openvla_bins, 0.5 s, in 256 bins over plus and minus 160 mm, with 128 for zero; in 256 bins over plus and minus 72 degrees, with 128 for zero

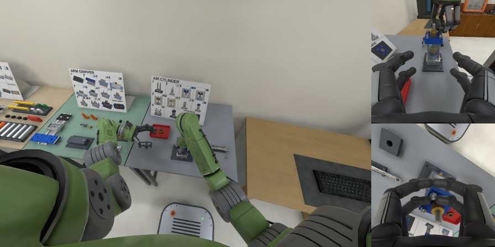R 8 144 740, 0 58 81, -93 30 -22, 0, tips 18 -7 129, 18 6 129, -18 12 130, -18 -12 131. L -193 82 774, 96 26 13, -14 80 -58, 72, tips 18 44 147, 18 -44 147, -18 -43 147, -18 44 146. Base. Camera 835, 0 -59 -81

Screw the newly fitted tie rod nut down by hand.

126 129 128 128 140 143 0 128 127 128 128 128 127 128 127 128 128 129 127 128 128 128 128 128 128 145 128 128 128 128 128 128 128 128 128 128 128 128 128 128 128
